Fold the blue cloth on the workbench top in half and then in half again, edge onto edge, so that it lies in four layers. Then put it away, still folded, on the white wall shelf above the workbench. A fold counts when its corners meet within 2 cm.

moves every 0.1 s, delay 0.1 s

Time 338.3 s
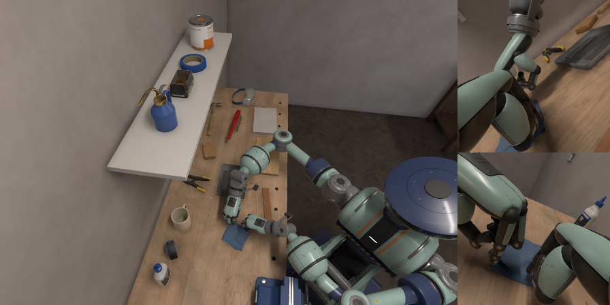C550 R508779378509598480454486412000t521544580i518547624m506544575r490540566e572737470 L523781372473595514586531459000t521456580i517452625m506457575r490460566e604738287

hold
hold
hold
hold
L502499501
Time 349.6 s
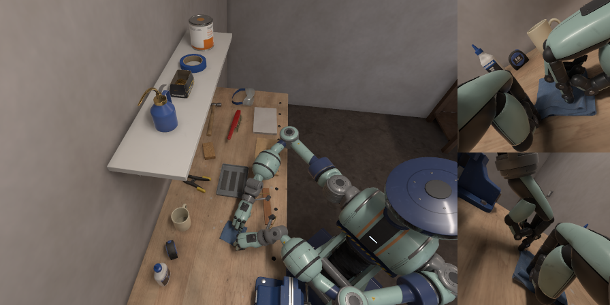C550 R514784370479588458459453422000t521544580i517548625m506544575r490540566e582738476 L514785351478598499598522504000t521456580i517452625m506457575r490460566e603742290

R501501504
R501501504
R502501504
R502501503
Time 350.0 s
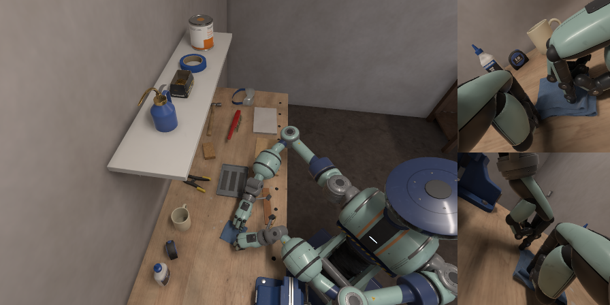C550 R515784371478588458459453422000t521544580i517549625m506544575r490540566e584738476 L514785351478598499598522504000t521456580i517452625m506457575r490460566e603742290

R501501503
R501501503
R501501503i500498499
R501500503
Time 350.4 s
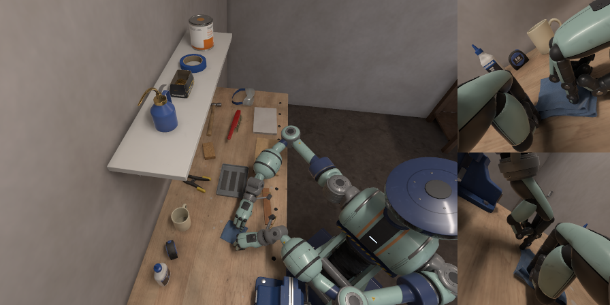C550 R516784372478588458459453422000t521544580i517549625m506544575r490540566e585738477 L514785351478598499598522504000t521456580i517452625m506457575r490460566e603742290

Ri501497499
hold
Ri501497499
Ri500498499
hold
R500498502i500498499
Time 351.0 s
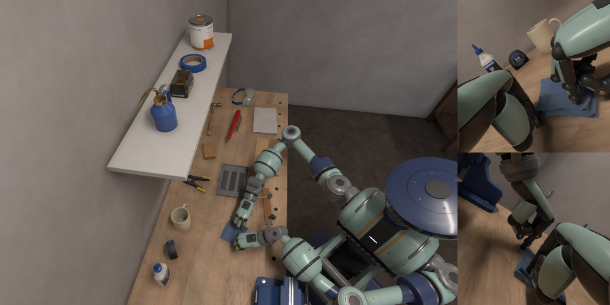C550 R516784372479588458459453422000t521544580i517547624m506544575r490540566e585738477 L514785351478598499598522504000t521456580i517452625m506457575r490460566e603742290

R501495503502500499500i500497499
R502493503503500498500
R504494503504500498500i500499500
R504499503504500498500i500502501
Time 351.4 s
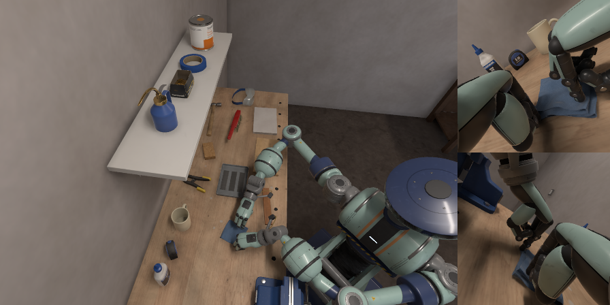C550 R517782373480590462458457420000t521544580i518545623m506544575r490540566e586737477 L514785351478598499598522504000t521456580i517452625m506457575r490460566e603742290

R503504502504500498500i499503501
R502506502503500498500
R502507502503500499500
R501506502
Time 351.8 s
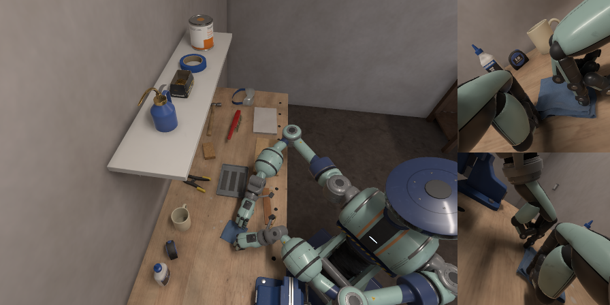C550 R519784374482592466457462418000t521544580i517546624m506544575r490540566e585736477 L514785351478598499598522504000t521456580i517452625m506457575r490460566e603742290

R500505501
R500504501500500499500i500502501
hold
hold
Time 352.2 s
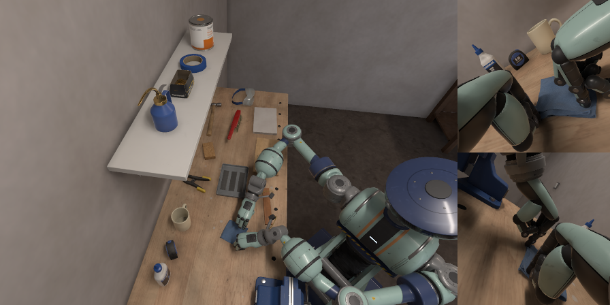C550 R519784374482593466457462418000t521544580i517547624m506544575r490540566e585736477 L514785351478598499598522504000t521456580i517452625m506457575r490460566e603742290

R500504501i500502501
R500502501
R499495501
R493489500500499498500i499501500
R482486499500497494500
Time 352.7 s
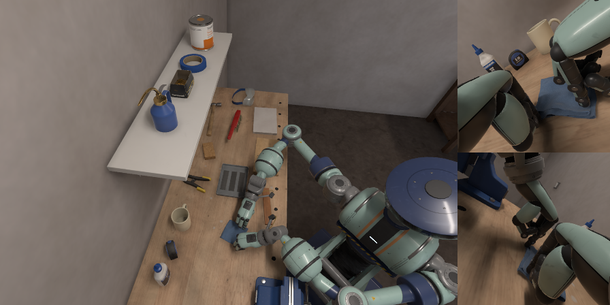C550 R518782374484593467457463418000t521544580i517548624m506544575r490540566e584736477 L514785351478598499598522504000t521456580i517452625m506457575r490460566e603742290

R472486497499495490500i500501500
R464489495499493488500 Li499495501
R460492493499492486500i500502501
R460497491499492486500i500502501
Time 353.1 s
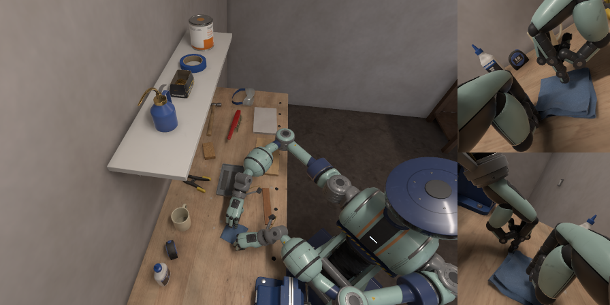C550 R505778372503594465459469414000t521544580i518546624m506544575r490540566e571738469 L513786351478598499598522504000t521456580i517453624m506457575r490460566e603742290

R461501491498493487500e451500457 Li499493502
R464503491498494488500e455499455
R469505492498495490500e461501457
R480509494499497494500i499500500e470504464
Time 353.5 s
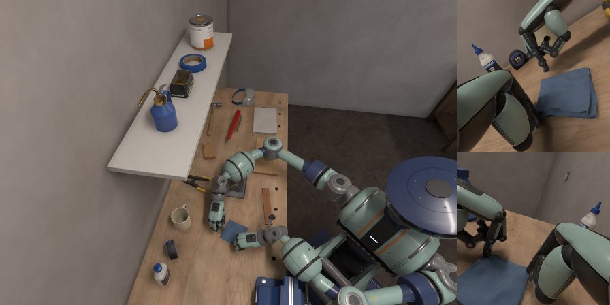C550 R491778368522590463463473411000t521544580i518548625m506544575r490540566e555738454 L513785351478598499598522504000t521456580i517453624m506457575r490460566e603741290

R489509497500498497500
R496505499
R499502501 Li499493502
hold
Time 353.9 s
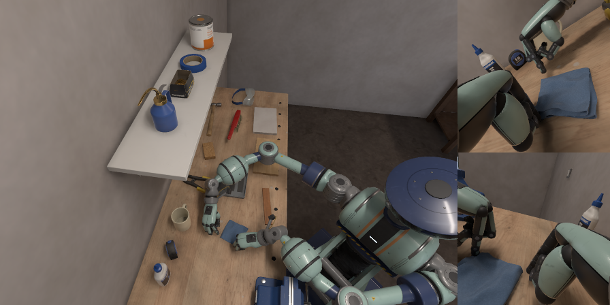C550 R488780367525589463464474411000t521544580i517548624m506544575r490540566e552738450 L514785351478598499598522504000t521456580i517452625m506457575r490460566e603742290

hold
R502504501500501500500
R504507500 Li499493502
R505507500
R505505499
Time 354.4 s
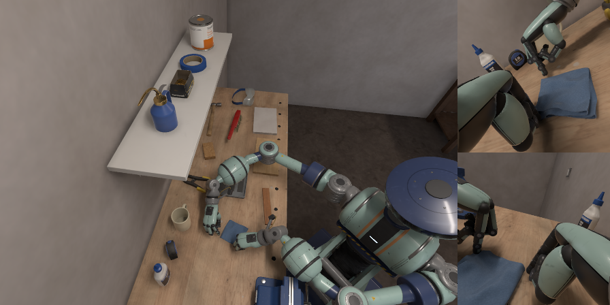C550 R489782366525589463463474411000t521544580i517548624m506544575r490540566e553739451 L514785351478598499598522504000t521456580i517452625m506457575r490460566e603742290

R504503499
R504502499
R504501499
R504501499
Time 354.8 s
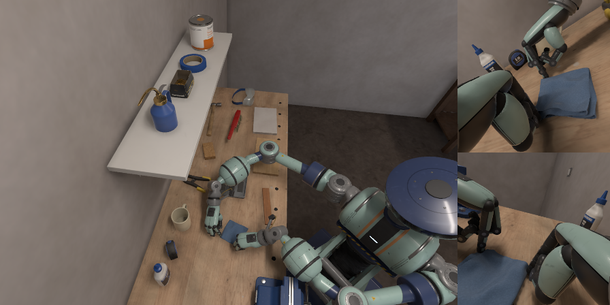C550 R491783366525590463463474411000t521544580i517548624m506544575r490540566e554739452 L514785351478598499598522504000t521456580i517452625m506457575r490460566e603742290

R503501499
R502502499
R502503500
R502503500
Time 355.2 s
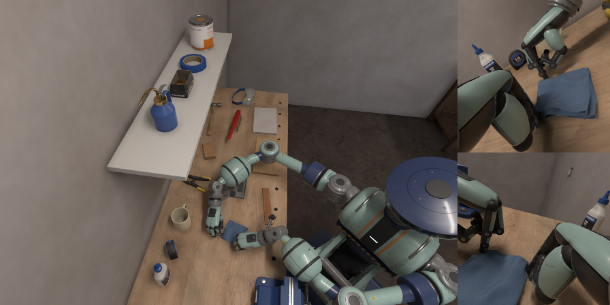C550 R492784365525590463463474411000t521544580i517548624m506544575r490540566e554739453 L514785351478598499598522504000t521456580i517452625m506457575r490460566e603742290

R501503500 Li499494502
R500504500
hold
hold
R500499501i500501500 Li499495501
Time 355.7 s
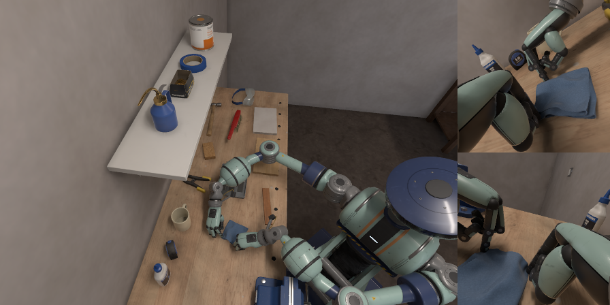C550 R492785365525589463463473411000t521544580i517547624m506544575r490540566e554739452 L514785351478598499598522504000t521456580i517451625m506457575r490460566e603742290

R500495501
R500490501 Li499496501
R502488500 Li500498501
R504491499i500502501
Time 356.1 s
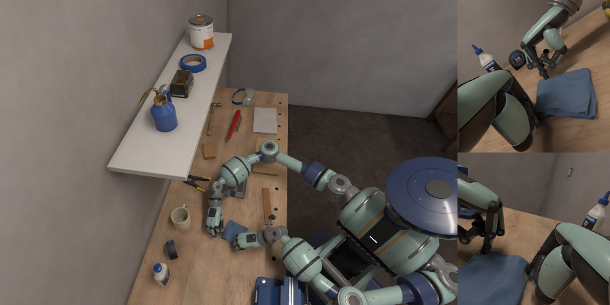C550 R492782365525589463463474411000t521544580i518545624m506544575r490540566e554739453 L513785351478598499598522504000t521456580i517451624m506457575r490460566e603742290

R506496498 Li500499501
R504502499 Li499498501
R502508500 Li499496501
R501510501
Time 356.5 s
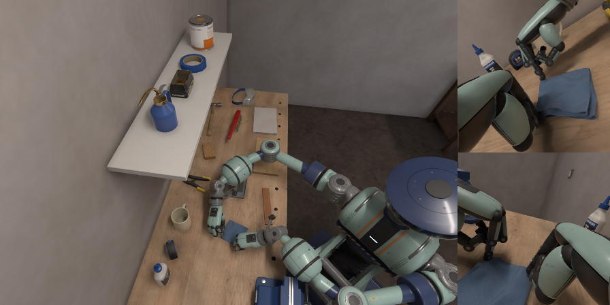C550 R494781364525590463463474411000t521544580i518547624m506544575r490540566e555739454 L513785351478598499598522504000t521456580i517452624m506457575r490460566e603742290

R501510500
R500508500 Li499494501
R500506501i499501500
R501506501
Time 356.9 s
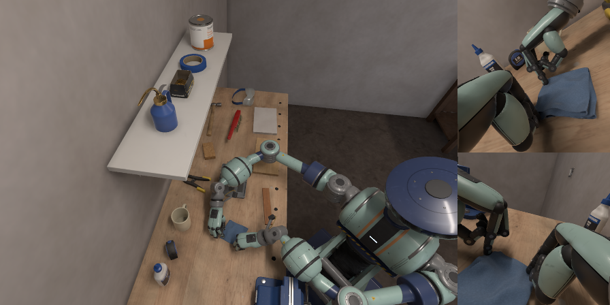C550 R494784364525589463463473411000t521544580i518547624m506544575r490540566e555739453 L513786351478598499598522504000t521456580i517453624m506457575r490460566e603742290

Li499493502
hold
hold
Ri499503501 L500501500500500500500
L501496500500500501500i499495501
